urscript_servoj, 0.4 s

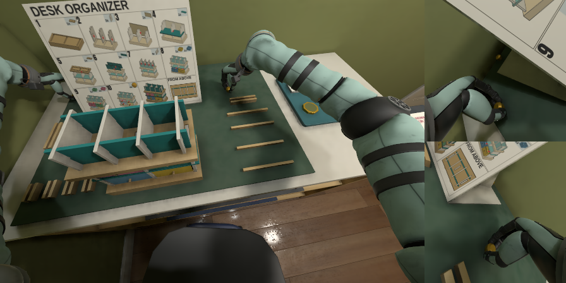R joints 90 37 -58 70 88 -70 33, 694 -38 826, 0 0 -100, 80 60 0, 13, tips 12 24 104, 17 50 105, 3 50 105. L joints 52 66 -1 59 92 -84 5, 638 555 826, 0 -1 -100, -100 8 0, 11, tips 13 -27 104, 17 -50 105, 3 -52 105. Torso joints 121. Base. Camera 228 5 1205, 50 3 -87, 3 -100 -1
servoj([1.5743, 0.6464, -1.0083, 1.2227, 1.5300, -1.2255, 0.5812]) # right
rq_move(214) # right
set_thumb([0.012, 0.024, 0.104]) # right
set_index([0.017, 0.050, 0.105]) # right
set_middle([0.003, 0.050, 0.105]) # right
servoj([0.9003, 1.1501, -0.0110, 1.0244, 1.6052, -1.4657, 0.0936]) # left
rq_move(219) # left
set_thumb([0.013, -0.027, 0.104]) # left
set_index([0.017, -0.050, 0.105]) # left
set_middle([0.003, -0.052, 0.105]) # left
set_torso([0.121])
set_base([0.000, 0.000, 0.0000])

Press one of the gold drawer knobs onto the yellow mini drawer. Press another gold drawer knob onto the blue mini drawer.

servoj([1.5798, 0.6513, -1.0063, 1.2295, 1.5366, -1.2347, 0.5876]) # right
rq_move(254) # right
set_thumb([0.014, 0.038, 0.100]) # right
set_index([0.017, 0.040, 0.101]) # right
set_middle([0.004, 0.046, 0.103]) # right
servoj([0.9081, 1.1539, -0.0123, 1.0232, 1.6090, -1.4744, 0.0983]) # left
rq_move(254) # left
set_thumb([0.014, -0.040, 0.099]) # left
set_index([0.017, -0.042, 0.102]) # left
set_middle([0.004, -0.046, 0.103]) # left
set_base([0.000, 0.000, -0.0001])
